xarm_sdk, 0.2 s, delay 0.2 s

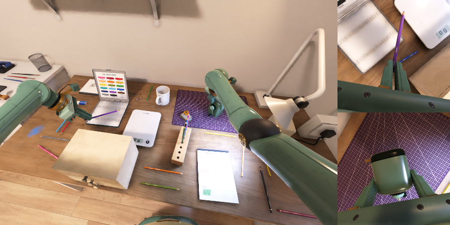R 659 -261 87, 22 -30 -93, -82 -58 0, 66. L 534 374 126, 21 -37 -91, -87 -50 0, 6. Base. Head 0 50. Camera 141 0 626, 64 0 -77, 0 -100 0
right.set_servo_cartesian([658.6, -260.7, 86.5, -179.8, -21.9, -55.0])
right.set_gripper_position(512)
left.set_servo_cartesian([534.2, 373.9, 125.9, -180.0, -25.0, -59.9])
left.set_gripper_position(47)
base.move(0.0, 0.0, 0.0)
head.move(0.1, 50.0)

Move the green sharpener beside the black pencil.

right.set_servo_cartesian([658.1, -260.3, 89.5, -179.7, -21.9, -55.0])
right.set_gripper_position(436)
left.set_servo_cartesian([534.1, 374.0, 126.0, -179.9, -25.0, -59.9])
left.set_gripper_position(0)
base.move(0.2, 0.0, 0.0)
